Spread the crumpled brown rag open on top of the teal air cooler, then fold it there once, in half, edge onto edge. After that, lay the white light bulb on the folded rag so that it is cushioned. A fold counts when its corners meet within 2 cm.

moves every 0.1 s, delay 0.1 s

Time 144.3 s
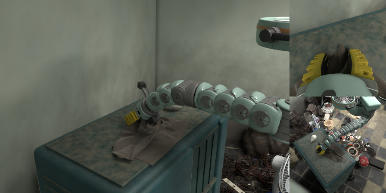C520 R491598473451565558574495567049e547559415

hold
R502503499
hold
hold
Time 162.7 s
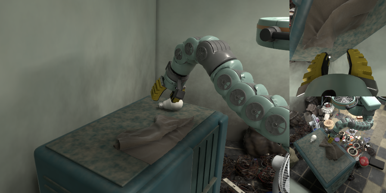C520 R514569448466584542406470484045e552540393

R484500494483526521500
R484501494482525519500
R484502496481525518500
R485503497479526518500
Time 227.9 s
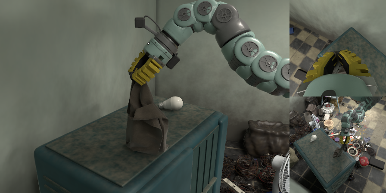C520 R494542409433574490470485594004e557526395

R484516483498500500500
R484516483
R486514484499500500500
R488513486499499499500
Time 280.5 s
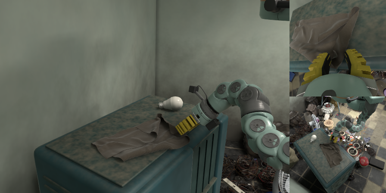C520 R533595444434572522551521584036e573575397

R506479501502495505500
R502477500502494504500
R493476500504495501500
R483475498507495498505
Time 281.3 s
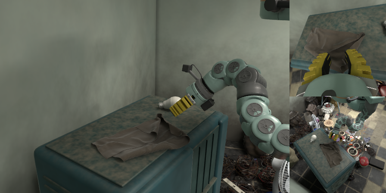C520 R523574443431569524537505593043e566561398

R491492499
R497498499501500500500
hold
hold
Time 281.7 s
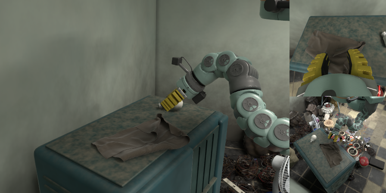C520 R519571443433569526536500593045e564560398

hold
hold
R499511497500500499490
R497523494500500498474
R495535491499500497500
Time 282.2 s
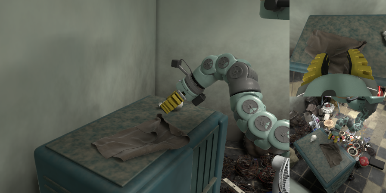C520 R518576441434570526536500593045e564563396

R495541490499500497468
R497536492499500497500
R500528495499500497500
R501519499499500498500
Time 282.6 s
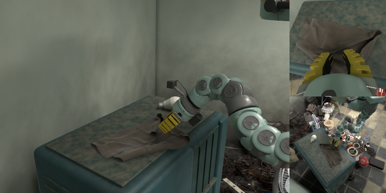C520 R517590438437573524536500593022e564570392

R503516501499500498500
R506514503499501497500
R507511505
R509506508500500499500
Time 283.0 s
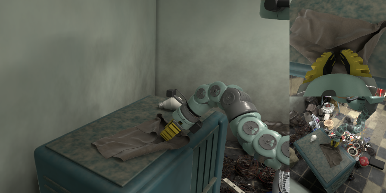C520 R518597439440576524537500593015e565574392

R512502511500500500497
R514500512500500500500
R514500512
R513500512
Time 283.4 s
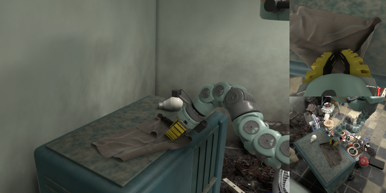C520 R524598443440576524537500593014e568575395

R513500512
R513500513
R513500514500502500500
R513500513
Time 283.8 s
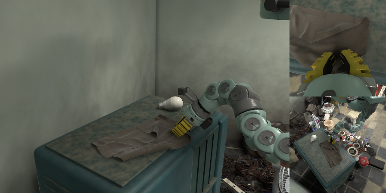C520 R529598449440576524537500593014e571575400

R512500513500502500500
R512500514500503500500
R512500513500503500500
R512500513500503500500
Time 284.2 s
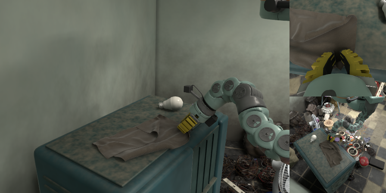C520 R535598455441576526541500591014e575575405

R512500513
R511497512500502501500
R509493510501502501500
R505485507501501503500
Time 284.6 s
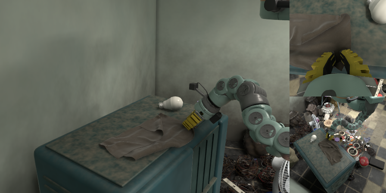C520 R540597461441576529544500590014e578574409

R499478503502500504505
R491476497502500503500
R483478491501499502517
R472478483
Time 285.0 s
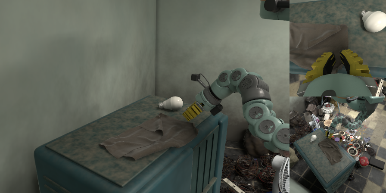C520 R538588460438572530544500590014e578571409

R464477477500499501529
R459477474
R461478476500499500516
R470482481
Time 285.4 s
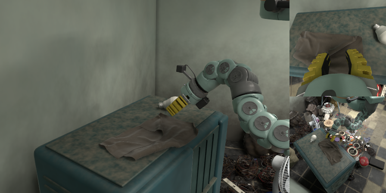C520 R520577449437572529542500591048e566563403

R479488486500499500500
R489494493
R497498498
hold
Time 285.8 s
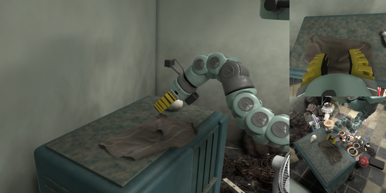C520 R515574446437572529542500591049e563560401

hold
R497502495500496500500
R494504490500491499496
R492506484500487498500
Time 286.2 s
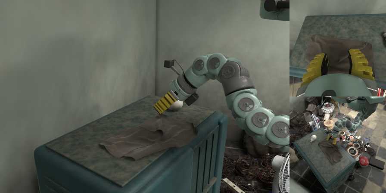C520 R513575443435572525536500593049e563561401

R489507479500483498500
R487508476500482498500
R487508476500481498493
R488508477500481498500
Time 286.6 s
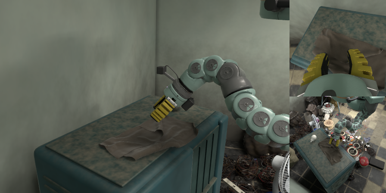C520 R509578435434574510514499599045e563561401

R488508478500481498495
R488508476500481497500
R487507476500481498497
R487507476500481498500
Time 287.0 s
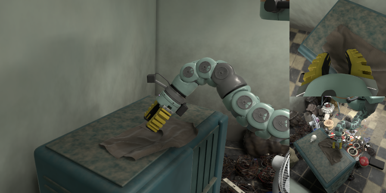C520 R503582425437577492485499599038e563560404

R488508477500481498496
R488507478500482498500
R489507480500484498500
R492508485500489499500
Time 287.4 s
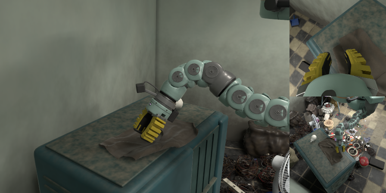C520 R497586414446580474456500590035e562556411

R495510491500494499500
R497512495501497499500
R497513497501498499500
R498514498501499499500
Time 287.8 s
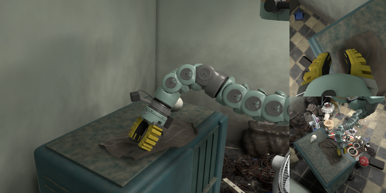C520 R496591411449581471450500587035e560556411

R498515500501500498500
R498515499501500498500
R498514498501500498500
R499509499
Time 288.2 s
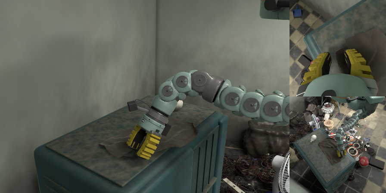C520 R495597411451582471450500587035e559557411

hold
hold
R500500500500500500495
R500500501
hold
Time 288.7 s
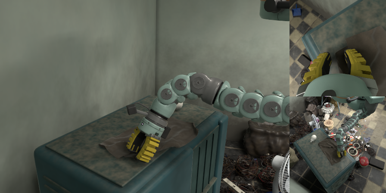C520 R495598410452583472450500587035e559558411

hold
R499500499500500500493
R499500500
R499500501500500500491
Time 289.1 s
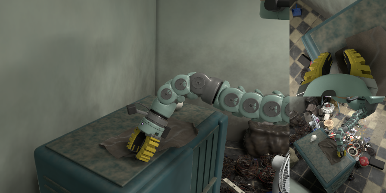C520 R494598411452583472450500587027e558558411

R499500502
R499500502500500500491
hold
R499500502500500500492
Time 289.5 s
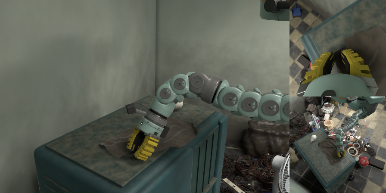C520 R494598411451583472450500587017e558557411

hold
R499500502500500500494
hold
R499500502
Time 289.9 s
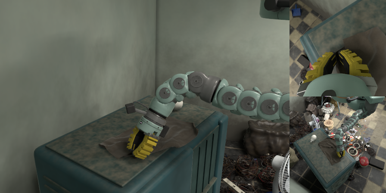C520 R494598412451583472450500587005e558557412

hold
hold
R500500500
hold
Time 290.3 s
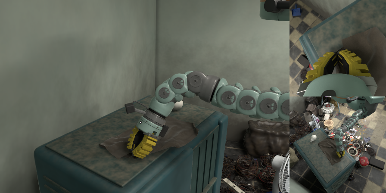C520 R493598413451583472450500587003e557556413

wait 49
R500497500
R501491498500500501500
R502486497499500502500
R502485497
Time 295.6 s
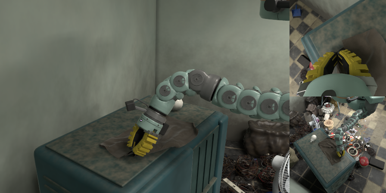C520 R494595412451582472450500587003e558556412

R501485498499501502500
R502486496
R503486496499500501500
R501485497499499502500
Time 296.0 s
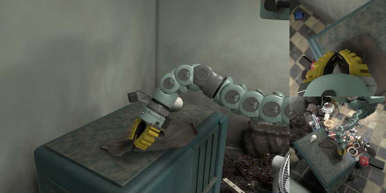C520 R495589411449581471451500587003e559556411

R501490498e503494502
R500495498
R501499499499500500495
hold
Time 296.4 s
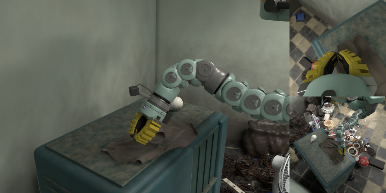C520 R495585410448580470450500587003e560554411

hold
hold
hold
hold
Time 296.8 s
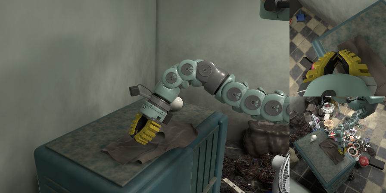C520 R495585410447579470450500587000e560554411

hold
hold
hold
hold
R501501498500504501510
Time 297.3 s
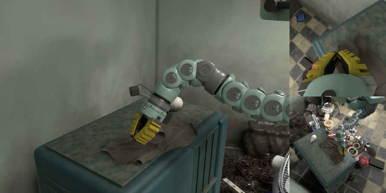C520 R495585410447579470450500587000e560554411

R503502496500508502508e501517477
R505502493500512503500
R506504493500516504512
R507505493499518504500
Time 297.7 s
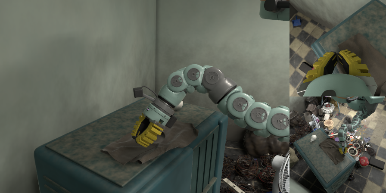C520 R497585407441577477462498593008e560560402

R509506492499519503504
R509507492500518503500
R508507492500518503504
R508505492500518503500
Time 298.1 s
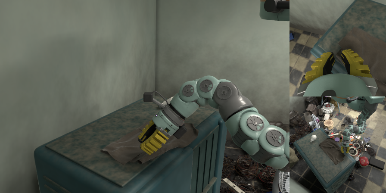C520 R500587404432573493488499599022e559566380

R507504491500518504500e504516466
R507504492501518504500
R506503493501517503503
R504505494500512502500
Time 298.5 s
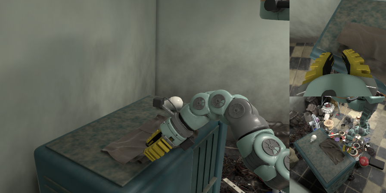C520 R504590400428568513518500598027e561572362

R502507498501507502500
R500510501501504501500e504513498
R498512502e504515503
R497512503
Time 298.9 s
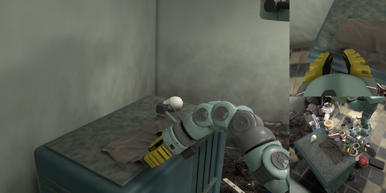C520 R504593400428567518525500597027e563575359

R497511505
R495508507
R492503509
R491499511
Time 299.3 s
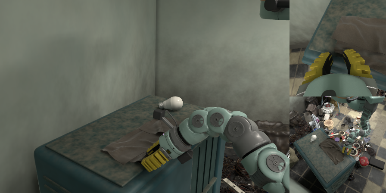C520 R502598402428567518524500597027e563578362

R492498511
R492499510
R491499511
R491499511
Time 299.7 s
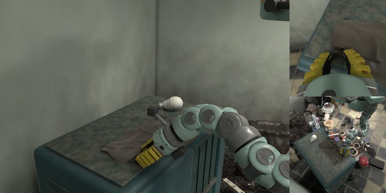C520 R498597407428567519525500597027e561577367

R492499510
R492499510
R492500510
R491499511
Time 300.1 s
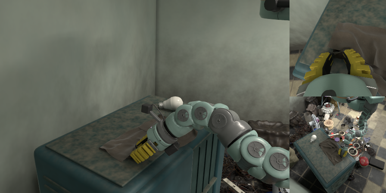C520 R495597411429568518525500597027e559577373

R492498511500500501500
R494493509
R497486507500500502500
R500480505500500503500
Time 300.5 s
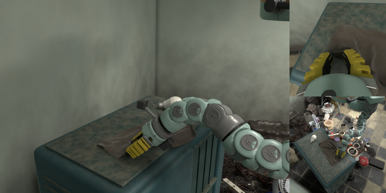C520 R492594416428567519525500597027e558574380

R503476503500500502507
R510472500
R518470496500500499512
R521473494500500498500
